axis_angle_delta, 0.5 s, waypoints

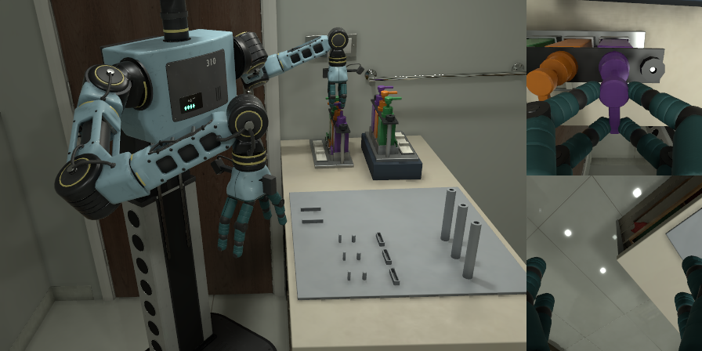R 471 -231 247, 0 0 -100, 0 100 0, 112, tips 19 -66 131, 19 66 131, -19 66 131, -19 -66 131. L 142 618 222, 0 0 -100, 62 -79 0, 19, tips 19 17 130, 19 -18 130, -19 -9 130, -19 10 130. Base. Camera 980 -804 720, -58 69 -43, 78 63 -4

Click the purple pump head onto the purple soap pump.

right position: 0.0 -0.1 0.0
left position: 0.1 0.0 -0.5; rotation: -0.05 0.05 -1.00 1.1; gripper: 0.4; thumb: 0.0 -1.9 -0.8; index: -0.1 2.9 -1.4; middle: -0.1 2.9 -1.9; ring: -0.1 -2.8 -1.7
base: 0.0 0.0 0.0
